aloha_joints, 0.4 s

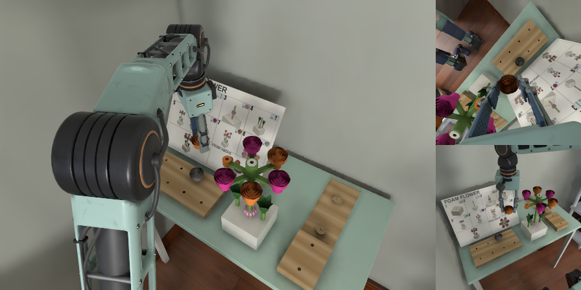R joints -24 22 4 82 -1 75 60, 492 234 272, 1 1 -100, 53 85 1, 46. Torso joints 230. Base. Camera 84 -157 842, 53 43 -73, 58 -81 -6
[-0.418, 0.387, 0.069, 1.433, -0.026, 1.313, 1.045, 0.33, 0.230, 0.000, 0.000, 0.000]

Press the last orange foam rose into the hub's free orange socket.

[-0.295, 0.256, 0.044, 1.455, -0.014, 1.430, 0.806, 0.26, 0.230, 0.000, 0.000, 0.000]
